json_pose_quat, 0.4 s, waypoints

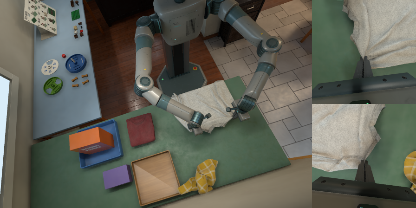R 725 -144 66, -1 0 -100, 100 0 -1, 3. L 726 139 66, -1 -1 -100, -100 0 1, 3. Base. Camera 974 -292 1244, -40 -4 -91, 27 95 -16
{"right": {"position": [0.725, -0.144, 0.066], "rotation": [0.001, -0.708, -0.707, 0.002], "gripper": 0.003}, "left": {"position": [0.726, 0.139, 0.066], "rotation": [0.006, 0.706, -0.708, -0.002], "gripper": 0.003}, "base": [0.000, 0.000, 0.000]}

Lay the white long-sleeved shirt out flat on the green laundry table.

{"right": {"position": [0.736, -0.144, 0.064], "rotation": [-0.002, -0.708, -0.706, 0.000], "gripper": 0.000}, "left": {"position": [0.735, 0.138, 0.065], "rotation": [0.002, 0.706, -0.708, 0.001], "gripper": 0.000}}
